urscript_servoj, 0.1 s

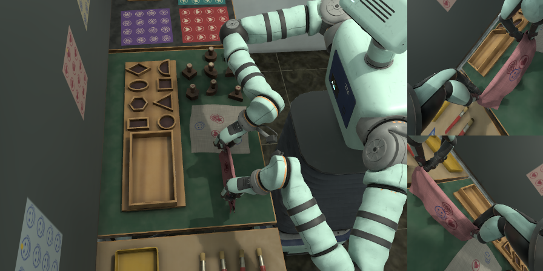R joints 86 23 -73 113 82 -121 137, 427 67 117, 0 0 -100, 99 12 0, 0, tips 7 39 102, 16 44 105, 3 51 104. L joints 36 66 -25 140 78 -105 91, 426 224 129, 0 0 -100, -99 12 0, 0, tips 6 -41 101, 15 -44 105, 3 -51 105. Torso joints 205. Base. Camera 581 623 1095, -7 -53 -85, -100 9 3
servoj([1.5024, 0.3994, -1.2819, 1.9669, 1.4390, -2.1045, 2.3863]) # right
rq_move(255) # right
set_thumb([0.007, 0.039, 0.102]) # right
set_index([0.016, 0.044, 0.105]) # right
set_middle([0.003, 0.051, 0.104]) # right
servoj([0.6290, 1.1598, -0.4416, 2.4386, 1.3647, -1.8251, 1.5797]) # left
rq_move(255) # left
set_thumb([0.006, -0.041, 0.101]) # left
set_index([0.015, -0.044, 0.105]) # left
set_middle([0.003, -0.051, 0.105]) # left
set_torso([0.205])
set_base([0.000, 0.000, 0.0000])

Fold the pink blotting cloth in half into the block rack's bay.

servoj([1.5013, 0.4037, -1.2782, 1.9639, 1.4367, -2.0993, 2.3759]) # right
set_thumb([0.015, 0.052, 0.095]) # right
set_index([0.016, 0.031, 0.099]) # right
set_middle([0.004, 0.047, 0.102]) # right
servoj([0.6372, 1.1551, -0.4456, 2.4345, 1.3618, -1.8291, 1.5802]) # left
set_thumb([0.015, -0.055, 0.095]) # left
set_index([0.016, -0.029, 0.098]) # left
set_middle([0.003, -0.045, 0.102]) # left
set_base([0.000, 0.000, 0.0001])
